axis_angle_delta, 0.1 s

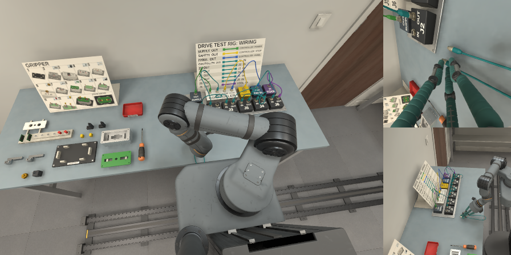R 440 101 36, 63 5 -77, -40 -83 -38, 17. Base. Head -8 62. Camera 4 160 907, 46 -7 -88, -14 -99 0

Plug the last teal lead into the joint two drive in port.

position: 0.5 -0.5 2.0; rotation: 0.77 0.09 -0.64 13.7; gripper: 0.0
base: 0.0 0.0 0.0
head: -0.1 0.0
